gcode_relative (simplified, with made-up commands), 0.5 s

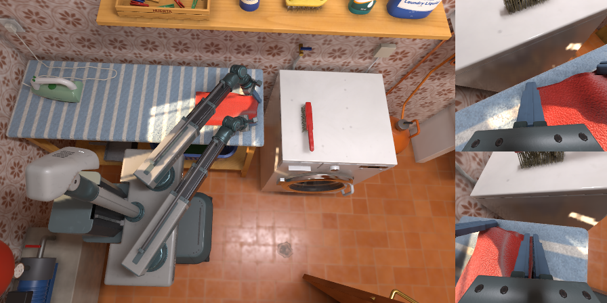R 505 492 37, 54 39 -74, 15 -92 -37, 6. L 532 635 18, 54 -19 -82, -34 -94 0, 0. Camera 348 -144 1400, 1 33 -95, 100 3 2

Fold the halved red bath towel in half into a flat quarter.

T1 G91 G1 X-0.8 Y-10.2 Z-1.4 A-0.4 B0.2 C0.0 S5.2
